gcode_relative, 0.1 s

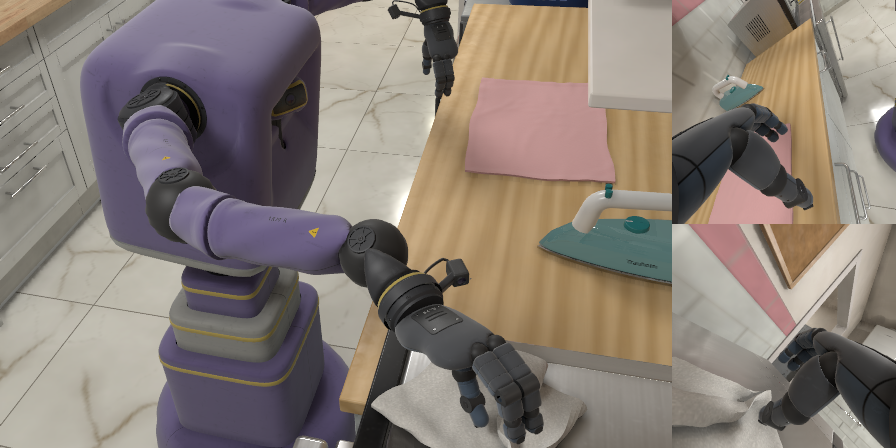R 659 -731 1202, 47 -49 -73, 50 -54 68, 59, tips 16 1 105, 26 75 107, 7 75 107. L 443 241 1047, -5 9 -99, -53 84 11, 75, tips 17 5 106, 26 -86 107, 7 -86 107. Camera 656 -1144 1730, -25 76 -61, 96 27 -6

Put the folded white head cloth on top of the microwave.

T1 G91 G1 X-11.8 Y10.3 Z4.1 A0.6 B0.8 C2.2 S55.2
T1 M100 (thumb) 0.1 1.1 0.0
T2 G91 G1 X0.0 Y0.0 Z0.0 A0.0 B0.0 C0.0 S75.5
